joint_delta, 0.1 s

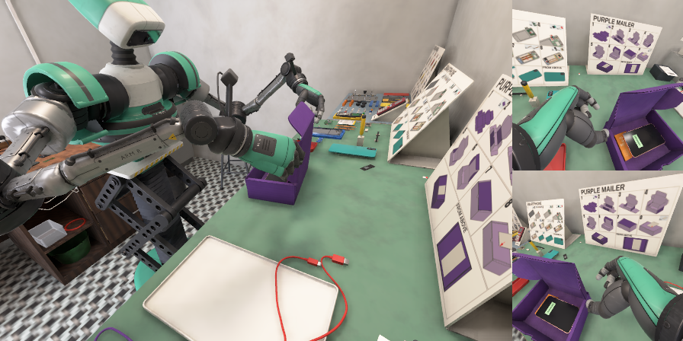R joints 69 58 -54 103 86 -50 50, 573 -130 162, -6 70 -72, 100 4 -4, 29, tips 15 16 124, 15 77 125, 6 44 74, -10 40 66, -21 40 59. L joints 42 34 -6 100 68 -80 35, 573 184 161, -6 -70 -71, -100 4 4, 28, tips 15 -17 124, 15 -77 126, 6 -43 74, -10 -40 66, -22 -40 59. Torso joints 230. Base. Camera 696 -570 395, -35 80 -49, 93 36 -8

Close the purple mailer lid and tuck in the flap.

R534451502424559422356500t500500500m500500499l499500499 L573498460425534454405501t500500501i499499500m500500500r500500500l500500499
